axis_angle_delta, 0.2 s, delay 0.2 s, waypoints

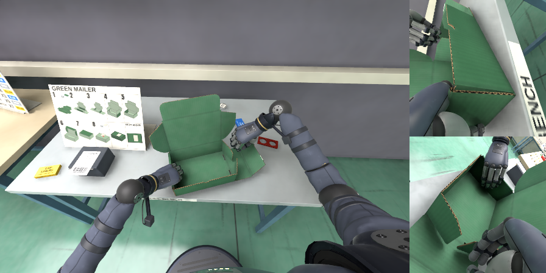R 503 -242 91, 15 -1 -99, -8 100 -2, 6, tips 16 38 122, 21 57 124, 4 60 124, -12 62 122, -28 64 110. L 451 72 19, 54 6 -84, -20 98 -6, 4, tips 13 -48 122, 21 -66 124, 4 -69 124, -13 -71 121, -27 -73 109. Base. Head -10 48. Camera 125 -14 623, 66 -12 -74, -17 -98 0

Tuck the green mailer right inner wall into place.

right position: 0.3 -0.7 -5.1; rotation: 0.68 0.69 -0.24 0.6; gripper: 1.3; thumb: -0.1 -0.4 0.2; index: 0.0 0.5 0.2; middle: 0.0 0.1 0.1; ring: 0.0 0.1 0.0; little: 0.0 0.0 0.0
left position: 0.0 0.1 -1.2; rotation: 0.84 -0.54 -0.08 0.9; gripper: 0.0; thumb: 0.7 -2.9 -1.7; index: -0.1 1.4 -0.3; middle: 0.0 0.4 -0.1; ring: 0.0 0.4 -0.1; little: 0.0 0.0 0.0
base: 0.0 0.0 0.1
head: 0.1 0.0
